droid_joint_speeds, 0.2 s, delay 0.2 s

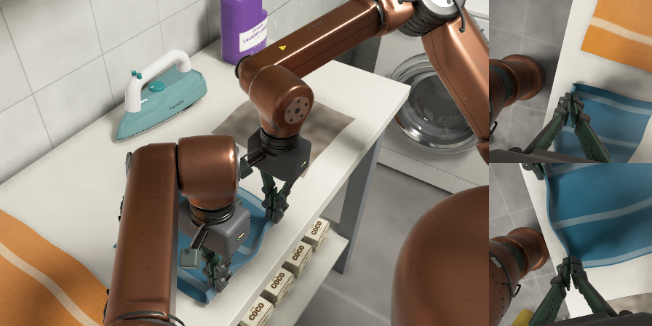R joints 148 45 -105 95 -48 78 -23, 530 36 46, 0 0 -100, 100 0 0, 3. L joints 145 83 -108 110 -60 88 140, 530 218 46, 0 0 -100, 100 0 0, 3. Torso joints 121. Camera 245 549 727, 41 -60 -69, -82 -57 0

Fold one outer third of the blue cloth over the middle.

[-0.10, -0.19, -0.10, -0.71, 0.17, 0.38, -0.44, 1.00, -0.06, -0.37, -0.09, -0.71, 0.13, 0.26, -0.35, 1.00, -0.006]
